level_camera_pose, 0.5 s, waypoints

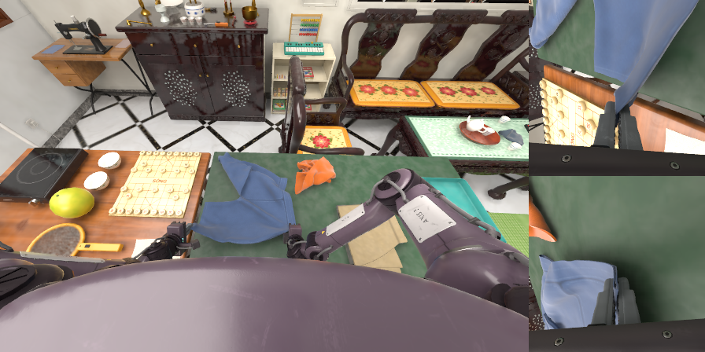R 124 806 227, 2 77 64, -3 64 -77, 3. L -310 729 211, 2 76 65, -2 65 -76, 4. Base. Head 2 58. Camera 1612, 0 85 53, 100 0 0
R531701307502577564497564423003 L423682303502576565498565424004 B500500500 E500500

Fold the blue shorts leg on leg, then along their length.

R531705302502577564498564423001 L423695288502575566498566425006 B500501500
